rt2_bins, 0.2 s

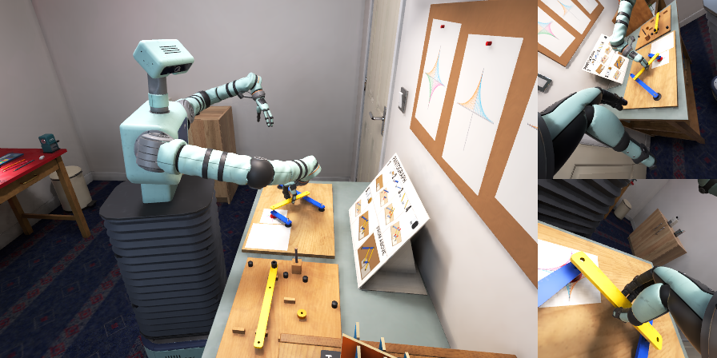R 493 -17 60, 3 1 -100, -53 85 -1, 18, tips 13 25 105, 18 55 105, 3 55 105. L 420 370 273, 0 0 -100, -50 87 0, 81, tips 13 10 103, 18 -89 104, 3 -90 105. Base. Camera 348 -1105 734, 5 88 -46, 100 -8 -5

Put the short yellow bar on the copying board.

0 128 127 126 128 128 128 247 128 128 128 128 128 128 128 128 128 128 128 128 128 128 128 0 128 128 128 128 128 128 128 128 128 128 128 128
